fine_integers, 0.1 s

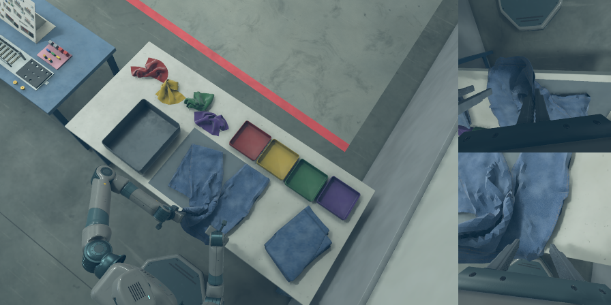R 503 -68 904, 23 13 -97, 2 -99 -13, 80. L 463 152 946, 32 -18 -93, -9 97 -21, 5. Base. Camera 273 -190 2976, 30 16 -94, 58 -81 5
50261,-6846,90381,-29920,-120,-3444,8012,46325,15162,94621,-1763,28079,-2844,491,0,0,0

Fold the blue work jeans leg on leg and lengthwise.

50472,-6402,90308,-29918,-71,-3425,8012,46367,15487,94720,-2005,28031,-3029,657,-12,-24,3
